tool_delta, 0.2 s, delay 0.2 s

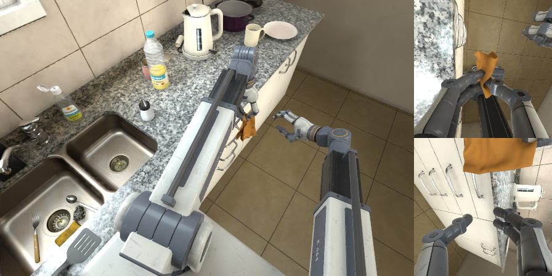R 292 704 567, -55 47 70, -28 -89 37, 35, tips 0 -27 145, 12 26 146, -12 25 147. L 145 647 552, 12 99 -10, 83 -16 -53, 0, tips 0 10 145, 12 -5 147, -12 -4 147. Camera 1634, 0 82 57, 100 0 0

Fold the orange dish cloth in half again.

R501500500500500500501t500500500i500500500m500500500 L504448529473500508500t500494497i500505498m500505499
